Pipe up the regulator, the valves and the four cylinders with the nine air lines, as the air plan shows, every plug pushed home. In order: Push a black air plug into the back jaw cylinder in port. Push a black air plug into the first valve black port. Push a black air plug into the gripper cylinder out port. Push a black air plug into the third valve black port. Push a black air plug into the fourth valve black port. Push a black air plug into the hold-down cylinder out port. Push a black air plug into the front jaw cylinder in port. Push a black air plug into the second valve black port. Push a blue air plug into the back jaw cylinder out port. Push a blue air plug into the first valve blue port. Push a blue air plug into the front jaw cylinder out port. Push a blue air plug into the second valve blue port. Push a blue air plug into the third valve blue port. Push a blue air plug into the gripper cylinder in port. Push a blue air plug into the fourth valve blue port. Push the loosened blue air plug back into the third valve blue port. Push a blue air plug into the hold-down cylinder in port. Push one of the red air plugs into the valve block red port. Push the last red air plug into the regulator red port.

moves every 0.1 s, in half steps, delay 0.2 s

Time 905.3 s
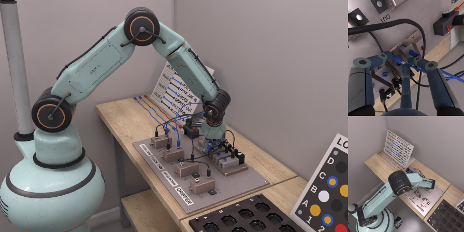C526 R534667540501588548557460572029t500457647i511507647m490506646e475547507

hold
hold
Rm499500500
hold
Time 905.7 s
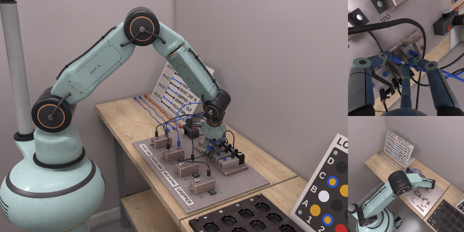C526 R534667540501588548557460572030t500457647i511507647m490507646e475547507

hold
hold
R498504500
R498506498
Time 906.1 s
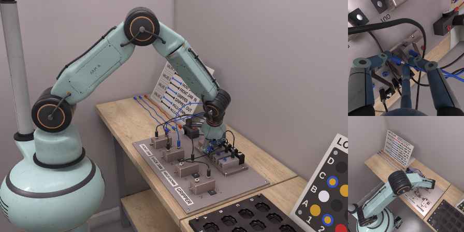C526 R534667540501588548557460572030t500457647i511507647m490506646e475547507

hold
hold
hold
Ri496497500m504497501
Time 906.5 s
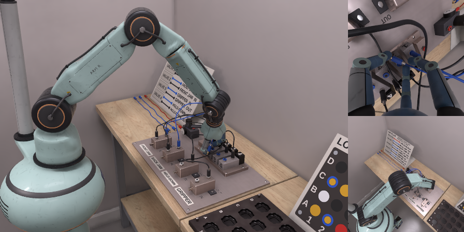C526 R533668539501588548557460572030t500457647i511507647m489507646e475548507

hold
Rm503498500
Ri497499499m502499499
hold
hold
